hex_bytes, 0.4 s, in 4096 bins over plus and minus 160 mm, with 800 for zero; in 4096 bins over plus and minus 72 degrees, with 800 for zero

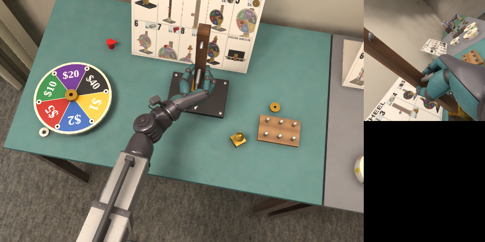R 52 905 462, 19 2 98, 98 -2 -19, 26, tips 15 26 122, 22 66 123, 4 67 123, -13 66 120, -28 62 108. Base. Camera 1131, 0 95 32, 100 0 0

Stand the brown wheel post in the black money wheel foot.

80A809739800800800AF97FB79A8108058418088008238077FF8338087FA81D801800800800
